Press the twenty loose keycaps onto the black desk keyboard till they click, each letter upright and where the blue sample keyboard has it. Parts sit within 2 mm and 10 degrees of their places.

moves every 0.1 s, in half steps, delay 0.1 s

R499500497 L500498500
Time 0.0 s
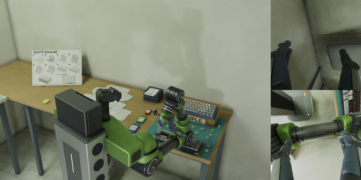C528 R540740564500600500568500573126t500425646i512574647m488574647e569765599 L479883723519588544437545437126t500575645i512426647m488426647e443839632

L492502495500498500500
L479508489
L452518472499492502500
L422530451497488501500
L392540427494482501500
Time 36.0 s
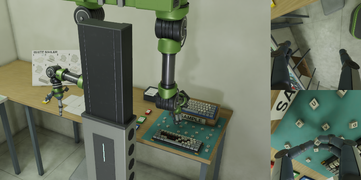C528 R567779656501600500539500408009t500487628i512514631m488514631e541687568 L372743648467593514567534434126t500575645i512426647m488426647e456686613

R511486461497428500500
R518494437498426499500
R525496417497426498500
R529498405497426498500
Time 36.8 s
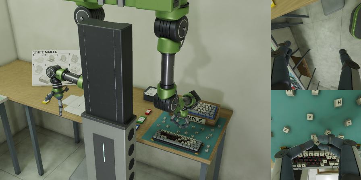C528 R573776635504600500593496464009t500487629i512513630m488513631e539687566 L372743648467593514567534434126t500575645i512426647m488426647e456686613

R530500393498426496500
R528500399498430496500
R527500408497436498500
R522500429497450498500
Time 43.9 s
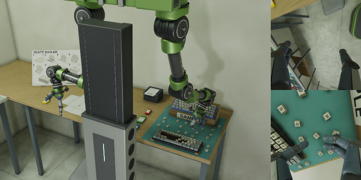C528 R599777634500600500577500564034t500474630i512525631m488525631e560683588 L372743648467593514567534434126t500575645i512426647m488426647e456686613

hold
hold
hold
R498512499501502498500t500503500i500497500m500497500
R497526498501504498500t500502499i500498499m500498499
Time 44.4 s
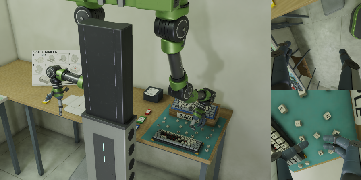C528 R599777633500600500577500564034t500474630i512525631m488525631e560683588 L372743648467593514567534434126t500575645i512426647m488426647e456686613

R497538498t500503500i500496500m500496500
R497542498500504500500i500499499m500499499
R498538499t500503499i500498499m500498499
R498530499t500501500i500499500m500499500
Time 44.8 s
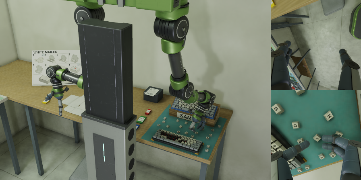C528 R599782633500600500578499563028t500477629i512522631m488522631e562682590 L372743648467593514567534434126t500575645i512426647m488426647e456686613

R498518499t500502499i500498500m500498500
Rt500502501i500498501m500498501
Rt500501500i500499500m500499500
Rt500502500i500497500m500497500
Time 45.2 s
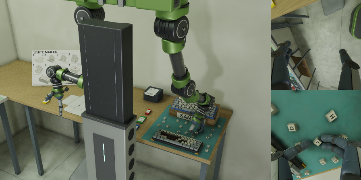C528 R599786633500600500578500562025t500479629i512521630m488521630e564681593 L372743648467593514567534434126t500575645i512426647m488426647e456686613

Rt500505500i500495500m500495500
hold
Rt500504500i500495500m500495500
Rt500505500i500495500m500495500
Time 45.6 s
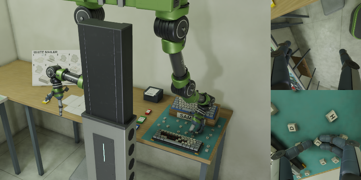C528 R598786633500600500578500562017t500483629i512517631m488517630e564681593 L372743648467593514567534434126t500575645i512426647m488426647e456686613

Ri500495500m500495500
Rt500504500i500495500m500495500
Rt500501499i500499499m500499499
R500500497t500503497i500498498m500498498
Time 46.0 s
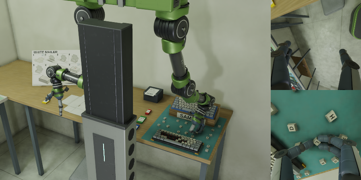C528 R599786634500600500578500562010t500486630i512513631m488513631e564681593 L372743648467593514567534434126t500575645i512426647m488426647e456686613

Rt500504497
Ri500496498m500497498
hold
hold
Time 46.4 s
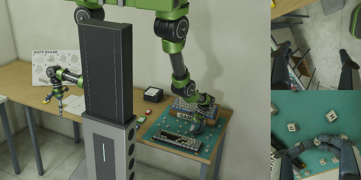C528 R599786633500600500578500562010t500487628i512513631m488513630e564681593 L372743648467593514567534434126t500575645i512426647m488426647e456686613

R500496497t500503499
R500490497
R501480498
R501468498500496500500
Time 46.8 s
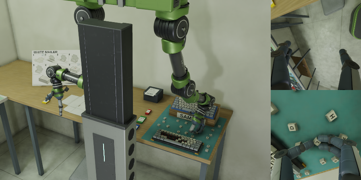C528 R599786633500600500578500562009t500487628i512513631m488513630e564681592 L372743648467593514567534434126t500575645i512426647m488426647e456686613

R498460499500486500500
R497456498501472498500
R493460493501456498500
R487468483502442497500
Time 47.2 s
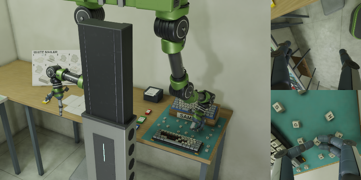C528 R599780633500600500574499567009t500487628i512513631m488513630e560682589 L372743648467593514567534434126t500575645i512426647m488426647e456686613

R475478467504432498500
R460488449504428498500
R448494433504426498500
R441498421504424498500
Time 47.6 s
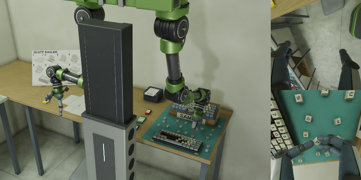C528 R595776629501600503547497588009t500487628i512513631m488513630e553685582 L372743648467593514567534434126t500575645i512426647m488426647e456686613

R438498415504424498500
R436500414503426500500
R440500419503428500500
R445500426503434500500
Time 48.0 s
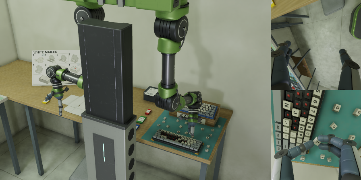C528 R586776617500600505506495600009t500487628i512513631m488513630e540687567 L372743648467593514567534434126t500575645i512426647m488426647e456686613

R458498442503448500500
R468498459503464500500
R482500477
hold
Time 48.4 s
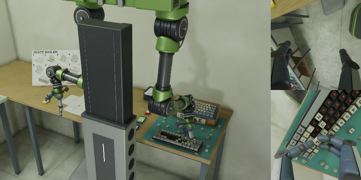C528 R578775607498600506474493596009t500487628i512513631m488513630e532686553 L372743648467593514567534434126t500575645i512426647m488426647e456686613

R498500496t500502500i500495497m500496498
hold
hold
hold
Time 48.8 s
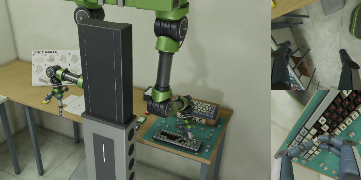C528 R577776605498600507471493595008t500487629i512512630m488512630e530685551 L372743648467593514567534434126t500575645i512426647m488426647e456686613

hold
R500506500
R500510500
R499514502500498500500
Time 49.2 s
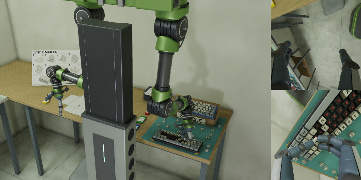C528 R577776605498600507471493595008t500487629i512512630m488512630e531685551 L372743648467593514567534434126t500575645i512426647m488426647e456686613

R500516503
R500514500
R500512500i500498498m500498499
Rt500501500i500499500m500499500
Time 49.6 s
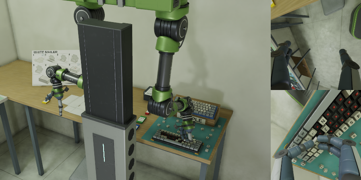C528 R577778606498600507470493595008t500487629i512512630m488512630e531685553 L372743648467593514567534434126t500575645i512426647m488426647e456686613

Rt500499500i500501500m500501500
Rt500498500i500502500m500502500
Rt500496500i500504500m500504500
Rt500496500i500504500m500504500
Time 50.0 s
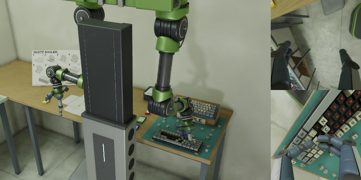C528 R577779606498600507470493595010t500486629i512513630m488513630e531685553 L372743648467593514567534434126t500575645i512426647m488426647e456686613

Ri500504500m500504500
Rt500498500
hold
R500494497t500499500
R500490497
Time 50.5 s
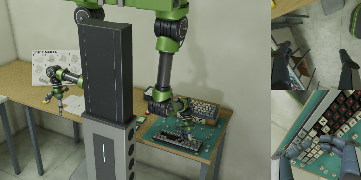C528 R577779606498600507470493595019t500481629i512518630m488518630e531685553 L372743648467593514567534434126t500575645i512426647m488426647e456686613

R501490498
hold
R500496500
hold
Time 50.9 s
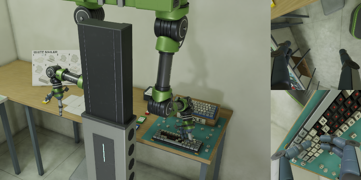C528 R577778606498600507470493595020t500481629i512518630m488518630e531685552 L372743648467593514567534434126t500575645i512426647m488426647e456686613

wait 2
R497500508502500501500
R495500516503500502500
R492500524
R492502524505500504500
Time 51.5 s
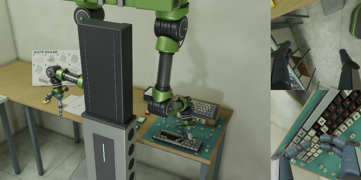C528 R576778607498600507470492595020t500481629i512518630m488518630e531685553 L372743648467593514567534434126t500575645i512426647m488426647e456686613

R494506518
R497510510
R499512504
R500510500
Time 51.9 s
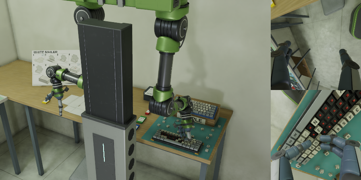C528 R575778610496600509471490595020t500481629i512518630m488518630e533686554 L372743648467593514567534434126t500575645i512426647m488426647e456686613

hold
hold
Rt500499501
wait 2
R513498502t500494502i500504500m500504500
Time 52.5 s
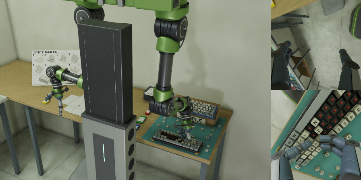C528 R575779610496600509471490595019t500481629i512518630m488518630e533686555 L372743648467593514567534434126t500575645i512426647m488426647e456686613

R530492507498498499500t500493502i500505500m500505500
R563486516497494498500t500489502i500507500m500507500
R592486522494492495500
R621488531494488495500t500498499
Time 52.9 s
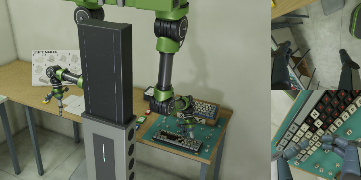C528 R581778612497600508469491595032t500473630i512523630m488523630e534686557 L372743648467593514567534434126t500575645i512426647m488426647e456686613

R637492535491488496500
R639496534491486496500t500502499
R631498531489488495500
R602498522492490494500t500501500
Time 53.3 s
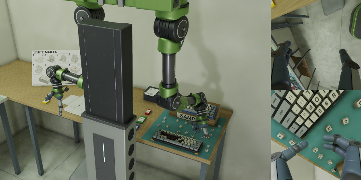C528 R603777617498600503462496593035t500473629i512525630m488525630e543687570 L372743648467593514567534434126t500575645i512426647m488426647e456686613

R573498516
R539498508
hold
hold
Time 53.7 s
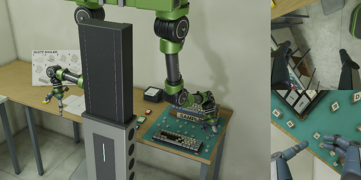C528 R614777620500600501459499591034t500474629i512525630m488525630e552686579 L372743648467593514567534434126t500575645i512426647m488426647e456686613

hold
hold
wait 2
R498512499t500501500i500499500m500499500
R497524498t500503498i500498499m500498499
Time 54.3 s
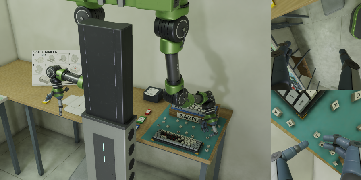C528 R615777620500600500459500591034t500474629i512525630m488525630e552686580 L372743648467593514567534434126t500575645i512426647m488426647e456686613

R497536498t500505500i500495500m500495500
R497540498
R497536498t500504501i500496501m500496501
R498528499t500501500i500499500m500499500
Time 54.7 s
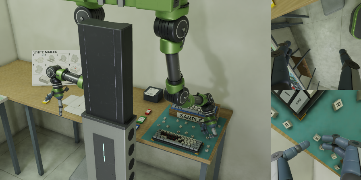C528 R614782620500600500459500591027t500478629i512522630m488522630e554685581 L372743648467593514567534434126t500575645i512426647m488426647e456686613

R500518497500498500500t500501500i500498500m500498500
R500508497t500502499i500498499
Rt500500501i500499500m500499500
Rt500502499i500499499m500499499
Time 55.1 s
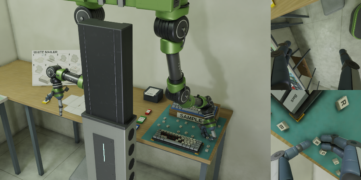C528 R614786620500600500459500591023t500480629i512519630m488519630e556685583 L372743648467593514567534434126t500575645i512426647m488426647e456686613

Rt500503500i500497500m500497500
Rt500505500i500496500m500495500
Ri500496501
Rt500504500i500496500m500495500
Rt500505500i500495500m500495500
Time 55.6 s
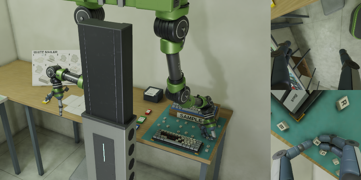C528 R614786620500600500458500591014t500484629i512516630m488515630e556685583 L372743648467593514567534434126t500575645i512426647m488426647e456686613

Rt500505500i500495500m500495500
Rt500500499i500499500m500500499
Rt500502498i500498499m500498499
Rt500504497i500497498m500497498
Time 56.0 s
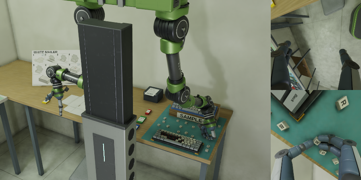C528 R614786620500600500458500591010t500486630i512514631m488513631e556685583 L372743648467593514567534434126t500575645i512426647m488426647e456686613

Rt500504498m500497499
Ri500497498
hold
hold
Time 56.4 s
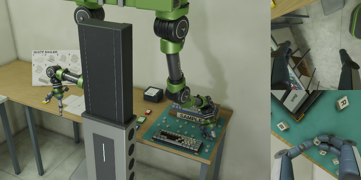C528 R614786620500600500458500591009t500487629i512514631m488513631e556685583 L372743648467593514567534434126t500575645i512426647m488426647e456686613

R500498497498502499500i500496498
R500492497
R500482497499504502500
R498470499499506502500
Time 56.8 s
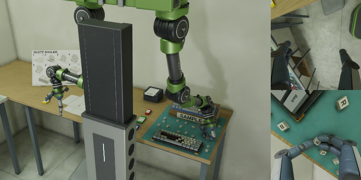C528 R614786620500600500459500591009t500487628i512514631m488513631e556685583 L372743648467593514567534434126t500575645i512426647m488426647e456686613

R498460499502518501500
R497454498502530501500
R487460501503548500500
R472468502502562501500
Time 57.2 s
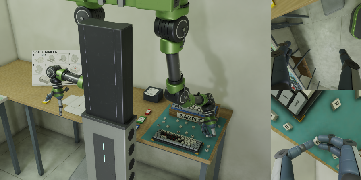C528 R614780620500600500466500594008t500487628i512513631m488513631e554685582 L372743648467593514567534434126t500575645i512426647m488426647e456686613

R443480503502572501500
R416488506504576501500
R394494507504576501500
R378498508507578500500t500502500m500497498
